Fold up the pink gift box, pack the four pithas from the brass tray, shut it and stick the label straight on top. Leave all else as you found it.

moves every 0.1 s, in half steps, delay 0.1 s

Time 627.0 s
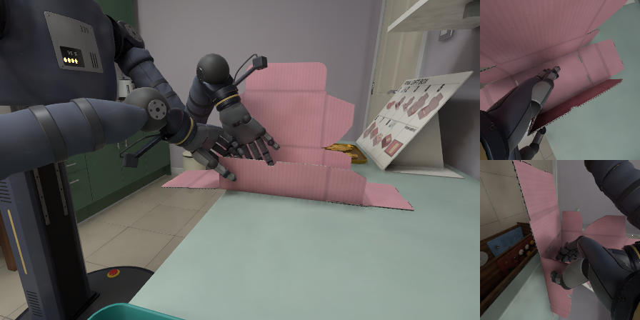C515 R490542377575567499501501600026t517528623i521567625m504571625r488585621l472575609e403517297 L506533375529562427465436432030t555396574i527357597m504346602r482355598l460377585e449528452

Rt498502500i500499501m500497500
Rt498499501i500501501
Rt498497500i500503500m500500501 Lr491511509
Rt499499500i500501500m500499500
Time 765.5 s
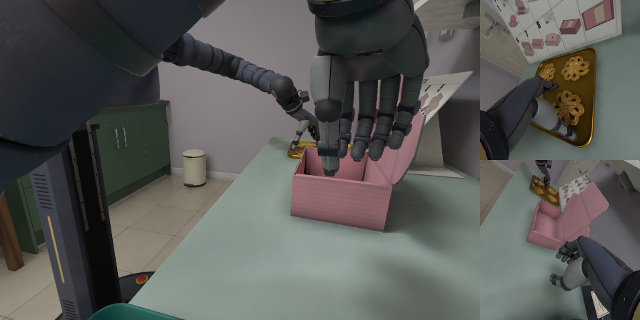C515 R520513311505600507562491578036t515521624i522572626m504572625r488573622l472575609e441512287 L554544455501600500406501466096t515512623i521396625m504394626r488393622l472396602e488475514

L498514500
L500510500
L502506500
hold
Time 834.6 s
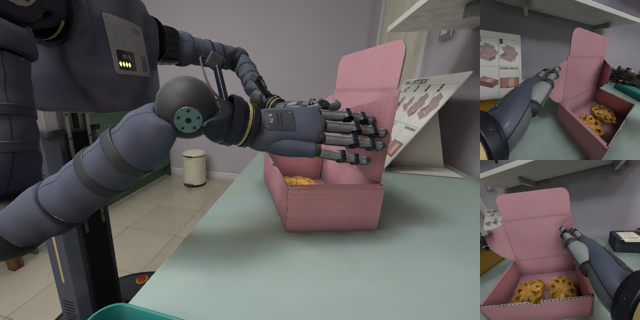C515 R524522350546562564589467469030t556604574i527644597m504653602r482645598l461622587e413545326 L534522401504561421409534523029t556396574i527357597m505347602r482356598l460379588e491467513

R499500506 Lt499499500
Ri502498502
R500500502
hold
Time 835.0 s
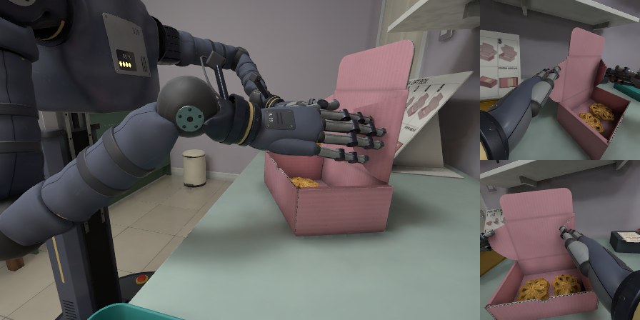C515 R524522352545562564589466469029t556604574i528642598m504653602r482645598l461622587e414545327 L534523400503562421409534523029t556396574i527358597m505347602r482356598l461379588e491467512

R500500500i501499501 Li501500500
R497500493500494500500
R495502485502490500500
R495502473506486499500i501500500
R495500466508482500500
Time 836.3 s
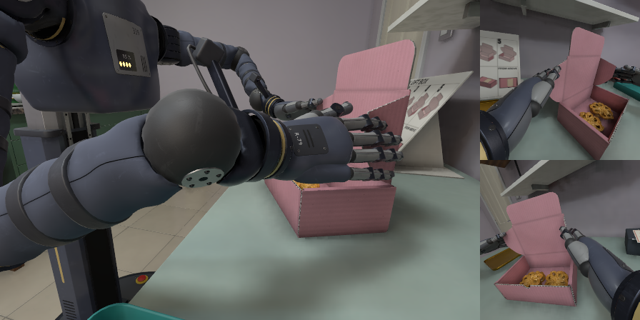C515 R521522336522552583595469494030t556604574i527643597m504653602r482645598l461622587e416537305 L534523400503562422409534523031t557396574i527355595m505347602r482356598l461379588e491467512

R524498482512480502500 L496502509i501501501
R529500488511480504500 L496502509
R531500490511480504500 L496502509t497499500
R529498490513480505500 L494502509t497499500
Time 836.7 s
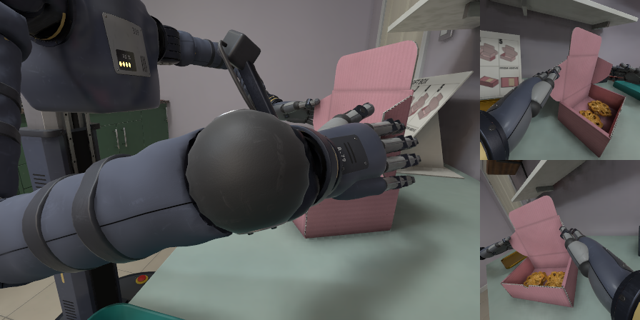C515 R526521332508544589596471506030t556604574i526643597m504653602r482645598l461622587e426534303 L533523402503562422409534524030t557397574i527357598m505347602r482356598l461379588e490467514

R527498495513480505500 L494502509
R526498501513480507500 L496502509i500498497
R522496511513480507500 L496502509i500497496
R520496522511482508500 L496500507t501500500i500498497
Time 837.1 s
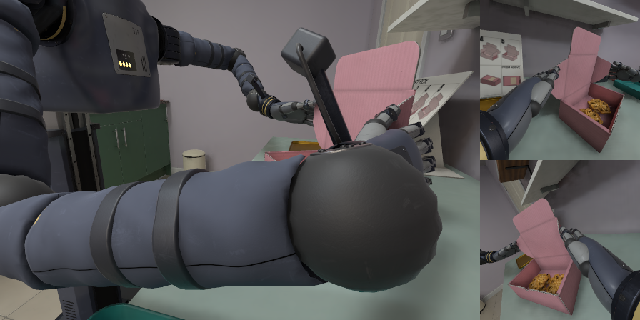C515 R531520331492534594595474518030t556604574i526643597m504653602r482645598l461622587e439529303 L532523404503562422409534523029t554396574i527358599m505347602r482356598l461379588e488468516

R516498524511484508500 L496500507i500498498
R514500521509486506500 L496500507
R511500515507490506500 L497502505t501500500
R506500509505492505500t499500500 Li500498497
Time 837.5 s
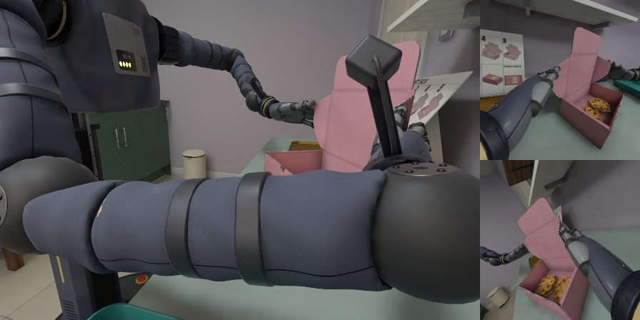C515 R534520335478526594593477528030t556604574i526643597m504653602r482645598l461622586e448525306 L531524406503562422409534523029t555396574i527357598m505347602r482356598l461379588e486468517

R503502507t497501500 L500500502t501500500
R502502502i500501500
Lt501500500i500498498
Rt496502501i500500501l500501499 Lt499500500i500498498
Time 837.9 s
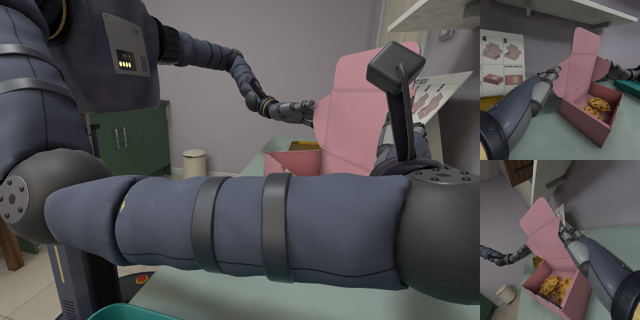C515 R535520337474523594592478531030t557603574i526644596m504653602r482645598l461622586e451524307 L531524406503562422409534523030t557397574i527357598m505347602r482356598l461379588e486468518

Rt495502501
R504502501498500500500t498501501i501500500l499501498 L496498501500496500500i500499498
R508502502496500497500t496501501i501501498l499502497 L489496502500492500500
R512502500495500495500t498500501l499501498 L484492499500486500500
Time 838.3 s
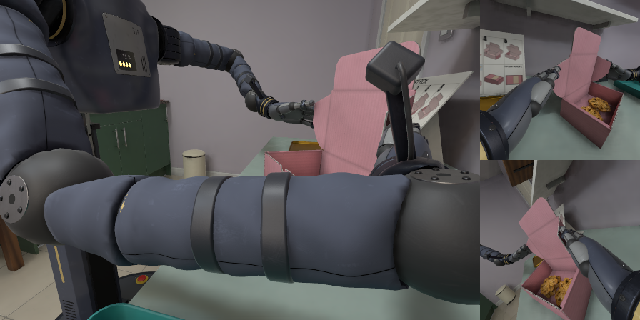C515 R535520337475524594592477531030t557604574i527644597m504653602r482645598l460623586e451524307 L531524407504562422409534522030t556396574i527356597m505347602r482356598l461379588e485468518

R514504501495500495500l500501499 L484492499500482500500i500498498
R514504503493502494500t496501501i500501498l500501499 L489496496500480500500i500498498
R514504503493502494500t495502501i500501498 L496500491500480500500i500498497l500501500
R514504503493500494500t494502501l500502497 L499500487500482500500i500499498
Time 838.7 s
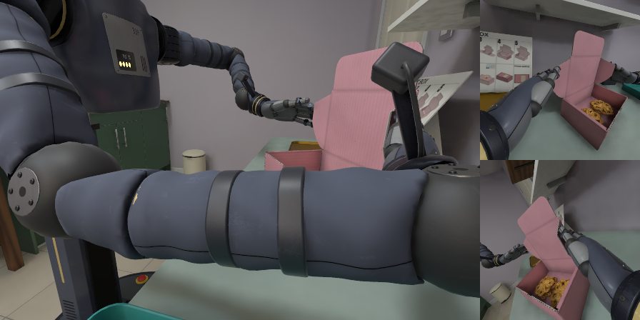C515 R538520337477528593592474531030t558603574i527642599m504653602r482645598l460623586e453522307 L528522406514562423407534510030t556396574i527356596m505347602r482356598l461379588e487467517

R513504505493500494500 L501500486500482500500i500500499
R511504506t492502501 L500502488500482500500l499496495
R509504508496500497500l500501499 L500502490500486500500i500500499e526502473
R507504507498500500500t493502501 L500500492502490500500i501499498
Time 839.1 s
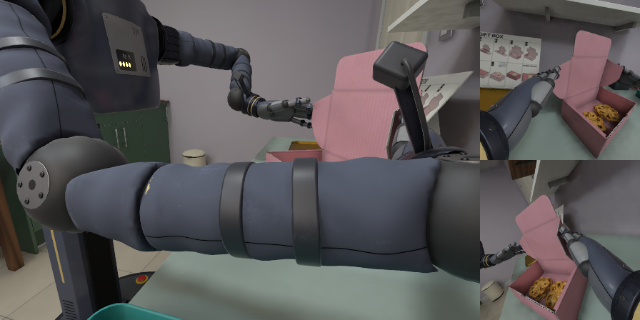C515 R541521337478533592590472532029t558603574i527641600m504653602r482645598l461623586e456521307 L528522404525562425406534497030t556396574i526357598m505347602r482356598l461381590e493468511

R502504509t494502501 L501502494502492500500i500501501
R500504508t493502502l499501498 L499502494i501498497
R498502508 L499500494
R496500507t495501502 L495500493
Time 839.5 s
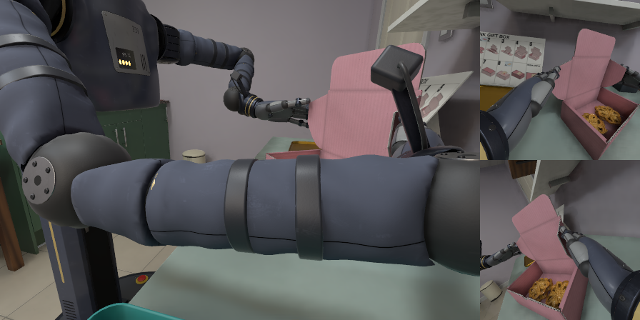C515 R542521339479534592590471532029t557604574i526641600m504653602r482645598l460624585e456520308 L528522403529562427406534492028t556396574i526360601m505347602r482356598l461379588e496468507

R494502511i501502496l500501499 L491500492500502500500i502497495
R492502511t495501501i501502496l500501499 L492498490i502497495
R489504512498498500500t494502501i502502496 L492498490500504500500i502497494
R488502510i502501496l500502498 L489500492t499500500i502497494
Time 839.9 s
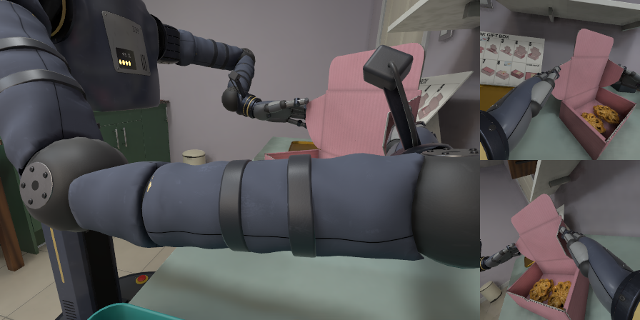C515 R541521340479534592591471531030t556604575i525643598m504653602r482645598l460623586e454522308 L527522401529562427406534492029t556396574i526358600m505347602r482356598l461379588e497469506

R486502509496498499500t494502501 L489500492502506500500i502497494
R486502507i503498499 L487500491502506500500t499499500i502496493
R485502505498498498500t494502500i504500498 L487500491500506500500t497499500i502496492
R485500505496498497500t495501500i504498502 L490500490t499499500i502496492
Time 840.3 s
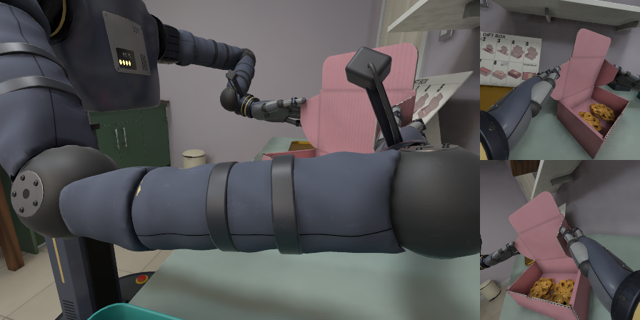C515 R539522341480536591590471531031t555604575i525646591m504653602r482645598l460624585e452524308 L524522400527562426406534494030t556397574i526356597m505347602r482356598l461379588e497469506

R485500503t495501500i504497503 L489500492502504500500i502496492
R487500501498500498500i504496505 L489500494502504500500i502499497
R487500503498500498500t495501501i504496506 L491498496502504500500i501501500
R489502504t494501501i504496506 L495500497502504500500t500501500i501505505
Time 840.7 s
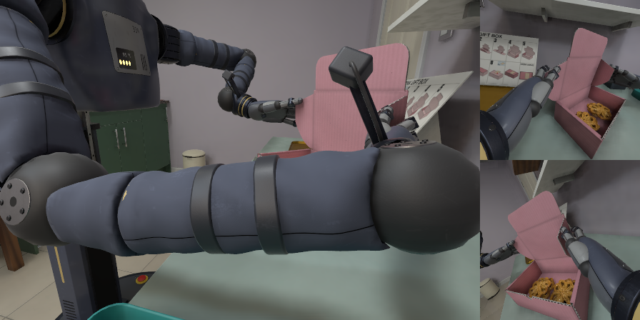C515 R536522342481537591590470531031t554604574i526646591m504653602r482645598l460624585e449526308 L522522398525562425406534497032t556396574i528351587m505347602r482356598l461379588e497470505

R491500502i505495506 L496500497t501500500i501502503
R495500503i505495507 Lt499500500i501501503
Li500501503
Ri505494508
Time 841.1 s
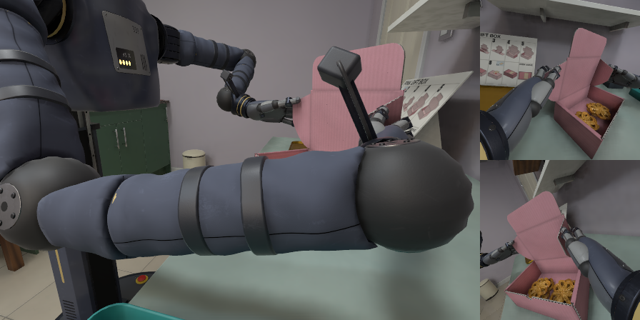C515 R535522342482538591590470531031t554604575i526647591m504653602r482645598l460624585e447527308 L521522398524562425406535498032t557397574i528353590m505347602r482356598l461379588e497470506

Rt495502500 Lt498499500i500502504
Li501502504
Ri505494508
Rt497501500i505493508 Lt497498499i501503504
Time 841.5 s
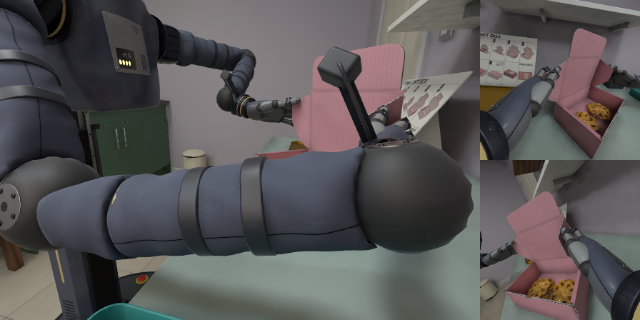C515 R535522342482537591590470530030t553605574i526647592m504653602r482645598l460624585e447527308 L521522398525562425406535498032t556397575i527354593m505347602r482356598l461379588e497470506

Rt498501500i505491510 Li501501502
Rt499500500i505490511 Li501501502l500501500
Ri504490511 Lt499499499i500502503
Ri504490511
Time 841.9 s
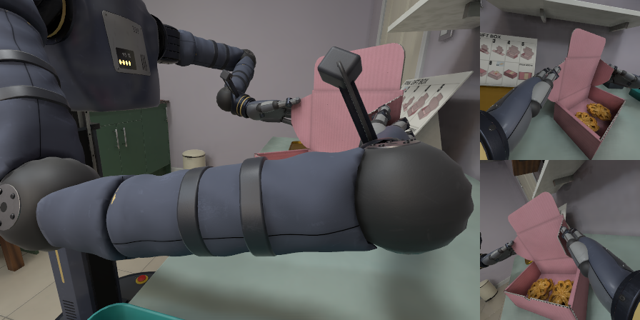C515 R535522341482537591590470530030t555605574i527645594m504653602r482645598l460624585e447527308 L521522398525562425406535498031t556396575i527354594m505347602r482356598l461379588e497470506

Lt499499499l499496495
Rt496501501 Lt499499499i501502503
Rt498501501i503491509
R495502505498494500500t496501501 L503502496502502502500t499499499i501502502
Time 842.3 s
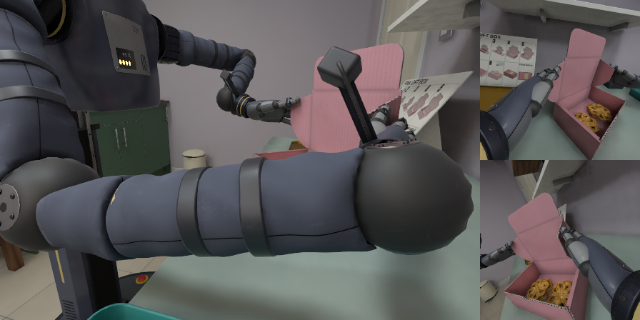C515 R535521341483537591591470530030t555604574i528644596m504653602r482645598l460624585e447527308 L521522398525562425406535498031t557397575i527356596m505347602r482356598l461380589e497470506

R495502503500492502500t497501501 L507502497i500503503
R496500499501490504500t498500501i502492507 L511502498
R495500497503488505500i501493507 L516502499t497498499
R493498494503486505500i501494506 L518502500t496498499
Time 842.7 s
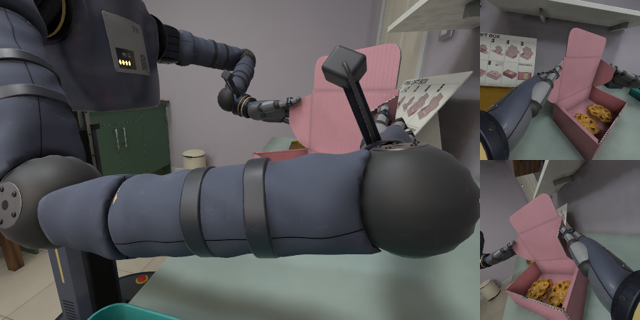C515 R534521341480536591590470531029t556604574i529642599m504653602r482645598l460624585e448526308 L522522398524562425406535498029t559397574i526360601m505347602r482356598l461380588e497470506

R493498493505486507500t495501501 L518502502i501498496
R495496493504488509500i500495505 L518500502t495498500i501497496
R495498497504490509500t495502500i500496504 L518500502t492497500i501497495
R496498497505490507500 L516500501t491497500i501497494
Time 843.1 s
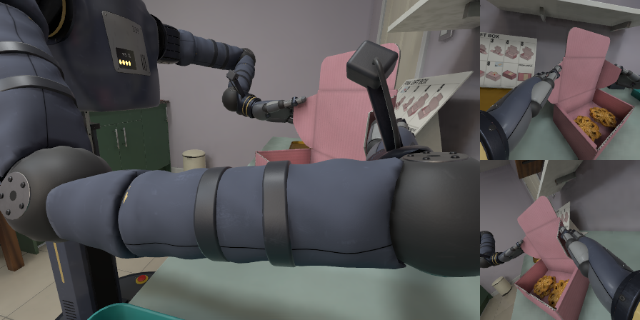C515 R533520339472531591589473537029t556603575i528641600m504653602r482645598l460624585e451523307 L525522399524562425406535499029t559397574i526361602m505347602r482356598l461379588e497469506

R496498497505492507500i500497503 L516500499t491497500i501496493
R496498497505494507500 L517500497t491497500i501496493
R495498497505494507500i500498502 L515500497i501498495
R495498497505494507500t497501500i500498501 L515500499t492497500i502498496e505490497
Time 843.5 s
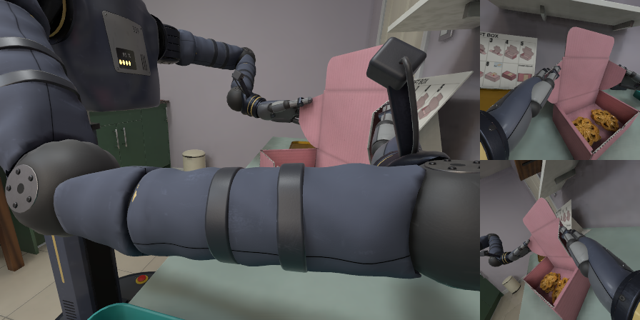C515 R533519338466525591589476540028t555604574i527641599m504653602r482645598l460624585e453522307 L528522399524562425406534499030t556396574i526356595m505347602r482356598l461379588e497468506

R496498497505494507500i500498501 L515500499
R496498497i501499501 L517500497
R496498501502500502500t499500500 L517500497
R495498503500502502500t502499500i500499501 L516500499t493498500i501500501
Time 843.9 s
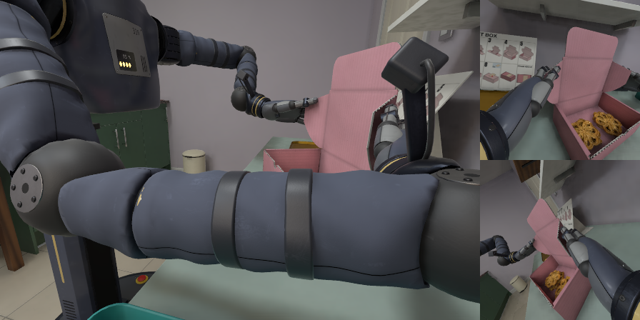C515 R532519337463521590588478541027t553605574i527641598m504653602r482645598l460624585e454522307 L532522398523562425406534499030t556396574i527354591m505347602r482356598l461379588e498467506

R495498505498504500500i500498502 L515498499i501501502
R497500505498504498500 L517500497i501501503
R497502505498506498500i500498502 L517500495t492498500i501501503
R497502505498506498500t501500500i500499502 L515500495i501501503
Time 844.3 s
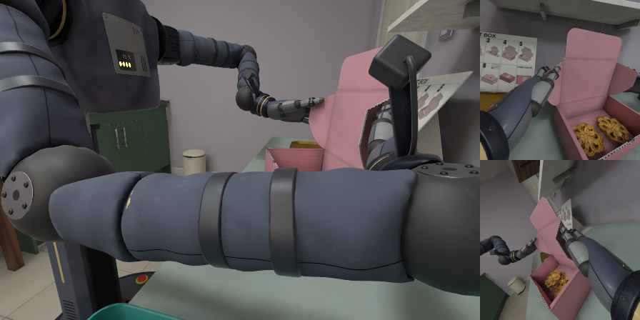C515 R531519338465521591590479539028t555604574i527641599m504653602r482645598l460624585e452524307 L535522398523562425406534499031t556396574i527354592m505347602r482356598l461379588e498467505

R497502505498506498500t499500500 L515502497t492497500i501502503
R497502505498504498500t501500500i500500501 L515504497t493497499i501501502
R497502505498504498500t500500501i500501499 L515506497t491497499i500502503
R499502504498504498500t501500500 L513506499t492497499i500502503
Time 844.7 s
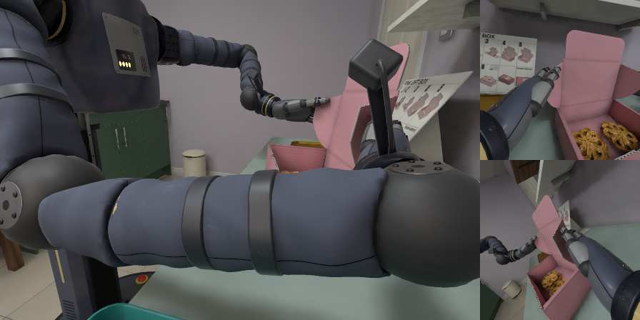C515 R530519339470523593591478535028t555604574i527642599m504653602r482645598l460624585e449526307 L538521397524562425406535499031t555396575i528354593m505347602r482356598l461379588e499466504

R499502504 L509504498i500503504
Ri501501499 Li500504505l500501500
Rt502499500i501501499 L502504498t492497498i500504505
Ri501501499 Lt493497498
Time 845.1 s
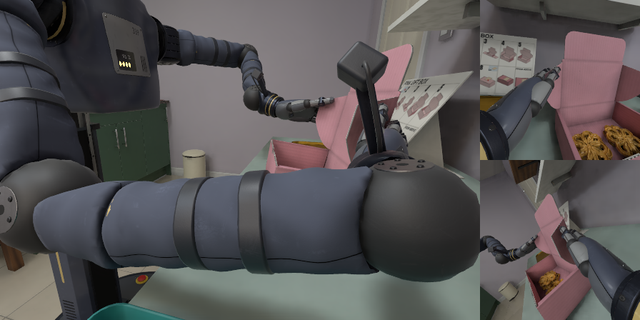C515 R530519340472524593592477533029t556604574i526643598m504653602r482645598l460624585e447527307 L540521397524562425406535499030t555396575i527356596m505347602r482356598l461379588e499466504

Rt501499500i501501498 Ll499496495
Rt500500501i501501498
Lt493497498
Ri500499501 Li500500501
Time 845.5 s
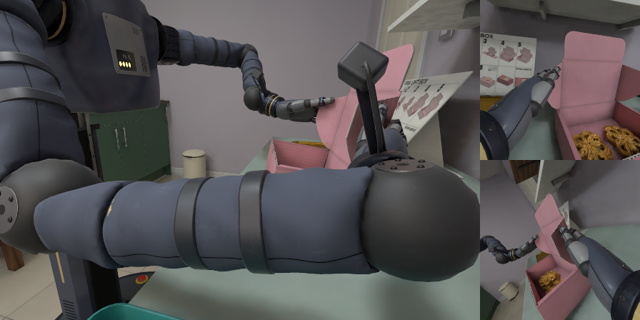C515 R530519340472524593591477533030t557604574i527645595m504653602r482645598l460624585e447527307 L541521397524562425406535499029t555396575i527358599m505347602r482356598l461380589e499466503

Rt499500500
R500500500498500500500t499500500 Lt494497499
R498500502496502497500i499499502 L496504499i500502502
R496502501495504495500t499501500 L491504496
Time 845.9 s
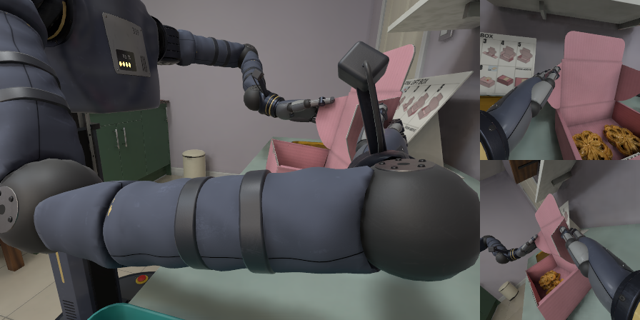C515 R530519340472524593591477533030t556604574i527644595m504653602r482645598l460624585e447527307 L541522397524562425406534499030t556396574i527357598m505347602r482356598l461380588e499466503

R491504502491504492500t501500500i500498502 L485504495t492496498
R489504502488504489500t499500500i500499501 L481502494i501500499
R491504504488506487500t500500501 L479502492i501499499
R491506504488506487500i500499502 L479504492i501498498
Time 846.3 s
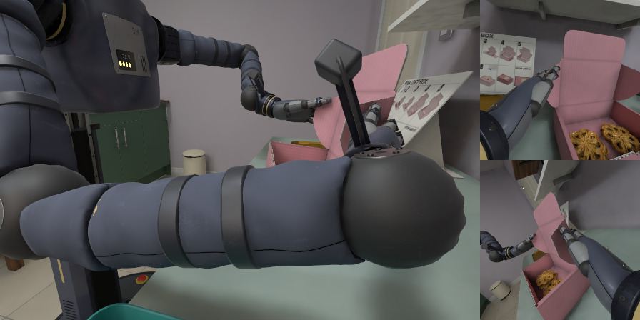C515 R529520340477531592591474532029t555604574i526644596m504653602r482645598l460624585e444529307 L538522396524562425406534499028t555395573i526359599m505347602r482356598l461379588e499466503

R491508504486506487500i501498502 L479502492t493498500i501498498
R491506502486504487500i501498502 L481502492i501499498
R491506504488504489500i501497503 L479502492t494499501e506500491
R491506504488506489500e479506492 L481502492t497500501i500500499
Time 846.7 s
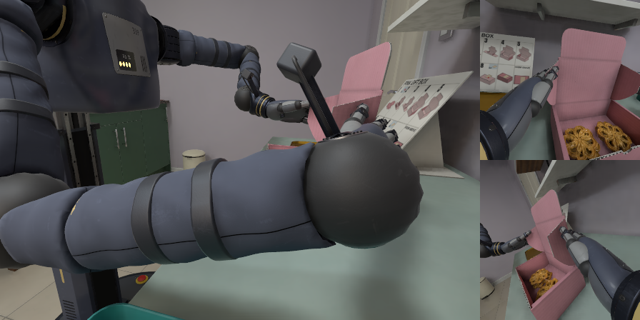C515 R528522340485542590590468530029t556604575i526642599m504653602r482645598l460624585e440531306 L533522395524562425406534499028t552394573i527356596m505347602r482356598l461379588e500467502

R491506504488506489500 L483502492t499500501e506502491
R493504503490504490500t499500500 L485500495t500500501i500501501
R496502501491502492500i501502497 L487498493t502501501
R496504501495502495500i501503496 L491500496
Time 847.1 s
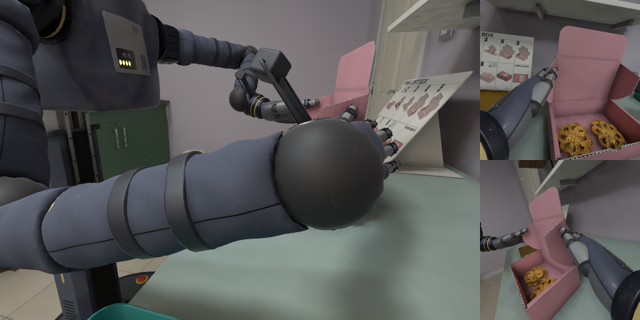C515 R526523341493550587588463529028t555604575i526640602m504653602r482645598l460624585e435531305 L530522393524562425406534498028t551394574i527356596m505347602r482356598l460379588e501468501

R498502502496500497500t499501500i501503495 Lt505502500i500501501
Ri501503494 Lt502501500
Ri501504494 Lt503501500i500501501
Rt501500500i501504494
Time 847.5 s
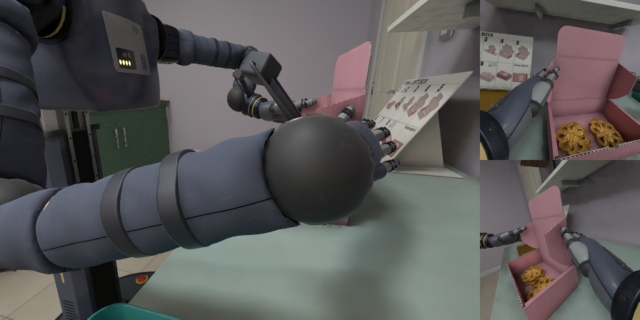C515 R526524341494552585588462529028t554605574i527642600m504653602r482645598l460624585e434532305 L529522393524562425406534498029t554396575i527357597m505347602r482356598l460379588e501468500

Ri500501499 Li500500501
L498500498e494518507
Lt501500500e484538517
Rt501499501 Li501499499e479546522
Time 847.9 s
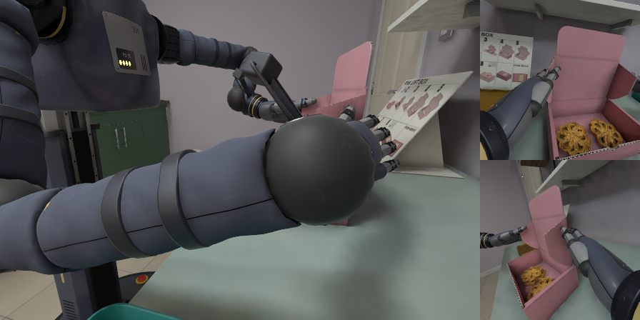C515 R526524341494552585588462529029t555605574i527644596m504653602r482645598l460624585e434532305 L529522393523562425406534499029t556396575i526357597m505347602r482356598l460379588e501470501

Rt501499501 Le478546520
L500502500e476548518
Lt499499500e476546516
Ll500501500e477544512
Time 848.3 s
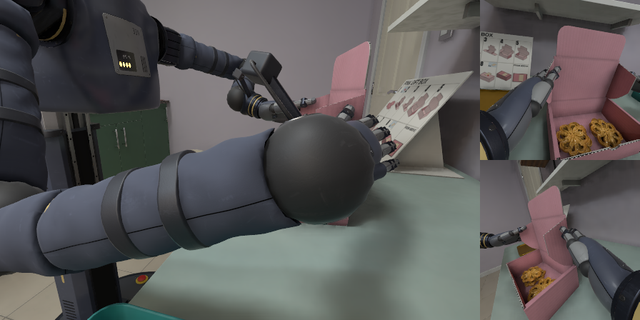C515 R526523341494552585588462529029t555604574i527643597m504653602r482645598l460624585e434532305 L528522393523562425406534499030t557397575i527356597m505347602r482356598l460379588e496480505

Le482532509
L500500500t498499500
Lt499500500l499496495
Lt501500500i499500500
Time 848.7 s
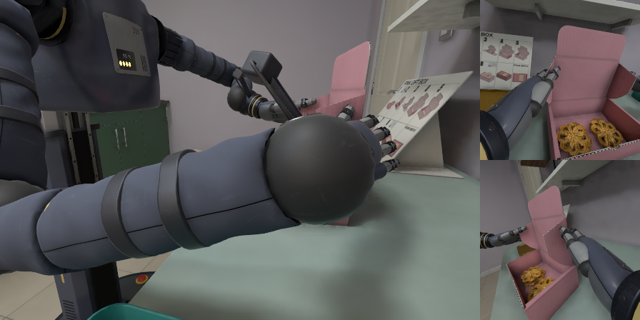C515 R526523341494552585588462529029t556604574i527643597m504653602r482645598l460624585e434532305 L529522393523562425406534499030t555396574i527356597m505347602r482356598l461382591e492486507

Lt501500500
hold
hold
R498500500500502500500 L500500498500498498500t501500500
R496498501 L503500495501496496500t501500500
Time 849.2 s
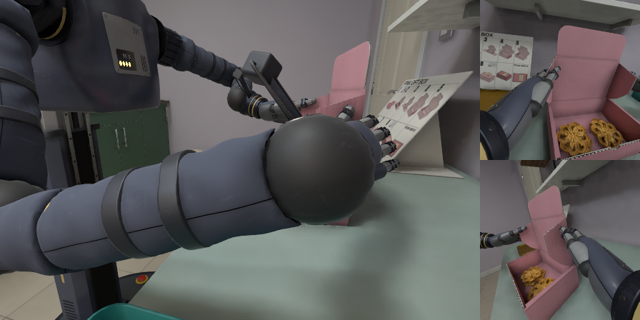C515 R526523341494552585588462529029t556604574i527643597m504653602r482645598l460624585e434532305 L529522393523562425406534499030t556396574i526356597m505347602r482356598l460380588e492486507

R492498500500502502500 L506500493503492495500
R492500500502502502500 L508500491504490493500t498499500
R491500502502504500500 L508500491504490491500t499500500
R491500502 L508500491504490491500i501500501
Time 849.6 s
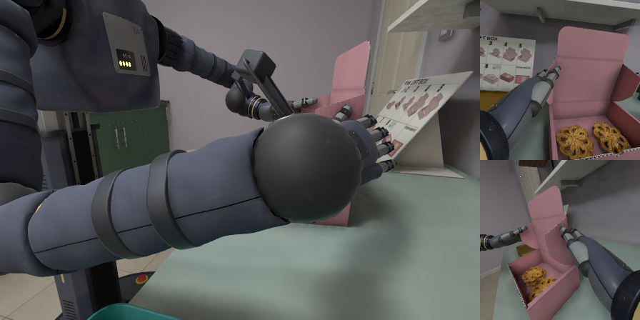C515 R525523341495551586589463527029t555604574i527643597m504653602r482645598l460624585e432533305 L530522392530562427408538494030t557396574i526356597m505347602r482356598l460380588e494489504

R491500502500504500500 L506500491504490493500
R492500500502504502500i500500501 L506502491504490493500
R490500500 L506500491504490493500i500501501
R491500502500502500500t501499500 L508500491504490493500i500502501
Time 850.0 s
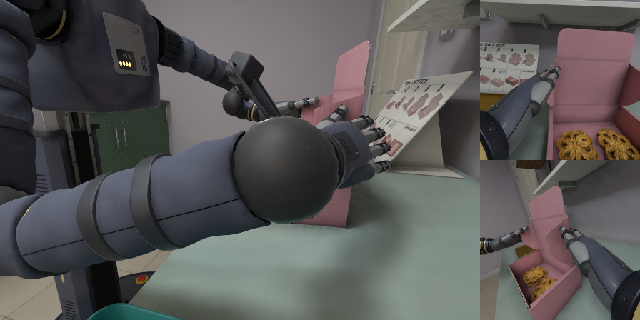C515 R523523341498550587590463524030t555604574i527644596m504653602r482645598l460624585e429534305 L532522390539561431411543488030t556396574i527356597m505347602r482356598l460379588e496492499

R491500504500504500500i500500499 L508500489506492493500
R491500504502504502500i500499500 L506502489506494493500i500499499
R489500504502502502500i500500499 L506502489506494493500
R489498504502502502500t503499500i500499502 L506502489505494495500i500499499
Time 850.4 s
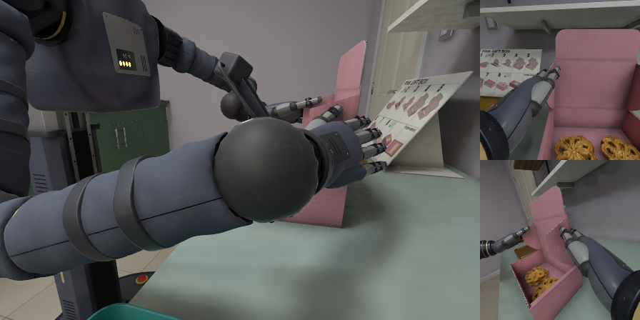C515 R521523342500549587591463521030t556603574i527644596m504653602r482645598l460624585e426535306 L534522388546561436414549484029t556396574i527358598m505347602r482356598l460379588e498495494

R489498504i500499501 L506504491507494495500i500500499
R491500504500504500500i500498503 L506502491507494495500
R493500505500504500500t499500500 L506502493505494495500
R493500503i501498502 L504500493505496495500
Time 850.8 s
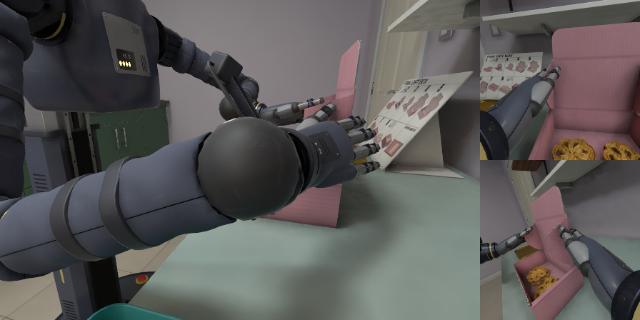C515 R519523342502548588592464518031t558603574i526644596m504653602r482645598l460624585e423536306 L535523387552561440417553482030t556396574i527357596m505347602r482356598l460379588e500497490

R493500503502500502500i501498502 L503502495505496497500i500499499
Rt498501501
R498500502500500500500t497501501 L500500498i501499500
Rt498501501
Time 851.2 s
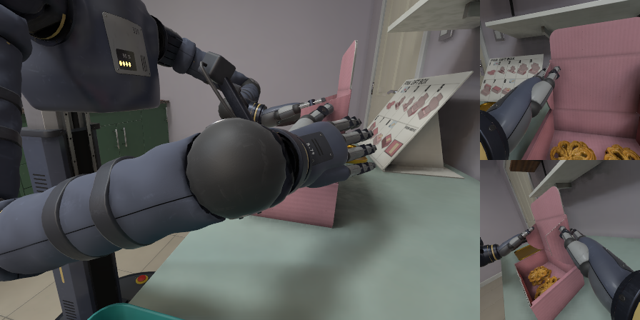C515 R518523343502547588592465516030t557603574i527643597m504653602r482645598l460624585e422537307 L536523386555561443419555481030t556396574i526356595m505347602r482356598l460379588e501498487

Rt497501500 Li501502502
Li501501501
R500500502498500500500 L498500498i501501501
R500500502496500499500 L496502497i500501502
R500502502495500497500i501500501 Li500502503l500501500
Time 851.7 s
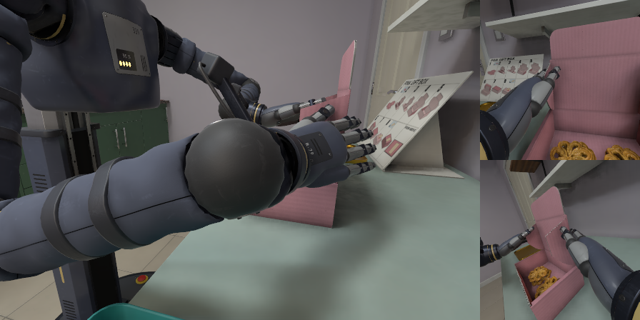C515 R518523343503547588592464516029t554604574i527643597m504653602r482645598l460624585e421537307 L536523386555561443419555481031t556396574i527355595m505347602r482356598l460379588e501498487

R499502504491502494500 L494504499502500500500i501502502
R499504504489502494500i501499501 L492506498
R497504504489502494500i501497503 L493506496504500501500i502503503l499496495
R497504505489502494500i501496504 L493508496i502503503
